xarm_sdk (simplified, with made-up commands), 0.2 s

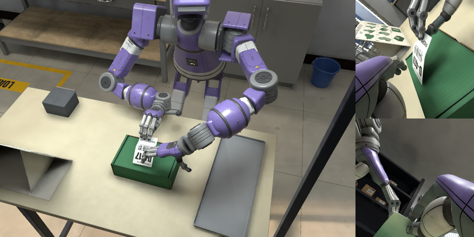R 515 -52 957, 93 -2 -37, 37 -1 93, 0, tips 15 41 124, 21 52 125, 4 53 125, -12 50 121. L 605 49 930, 20 -7 -98, 4 100 -6, 96, tips 15 36 107, 21 -130 107, 4 -130 108, -12 -131 105. Base. Camera 1225 287 1916, -64 -20 -74, -28 96 -2
right.set_servo_cartesian([514.8, -52.1, 956.5, 112.0, 0.0, 88.9])
right.set_gripper_position(0)
right.move_thumb(14.7, 41.1, 124.1)
right.move_index(21.3, 51.8, 125.1)
right.move_middle(4.5, 53.2, 125.0)
right.move_ring(-11.8, 49.8, 121.3)
left.set_servo_cartesian([605.3, 49.1, 930.1, -176.3, 11.6, 178.5])
left.set_gripper_position(850)
left.move_thumb(14.9, 35.8, 106.6)
left.move_index(20.7, -129.6, 107.0)
left.move_middle(3.9, -130.1, 108.3)
left.move_ring(-12.3, -130.9, 104.6)
base.move(0.0, 0.0, 0.0)

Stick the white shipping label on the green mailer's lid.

right.set_servo_cartesian([519.3, -51.9, 952.5, 112.0, 0.0, 87.9])
right.move_thumb(16.7, 48.1, 122.1)
right.move_index(20.5, 45.5, 122.6)
right.move_middle(3.8, 50.6, 124.3)
right.move_ring(-12.5, 50.0, 121.4)
left.set_servo_cartesian([605.3, 49.2, 930.0, -176.3, 11.6, 178.5])
left.set_gripper_position(846)
left.move_index(20.6, -129.6, 106.9)
left.move_middle(4.0, -130.5, 107.9)
left.move_ring(-12.8, -130.4, 105.0)
base.move(0.1, 0.0, 0.0)
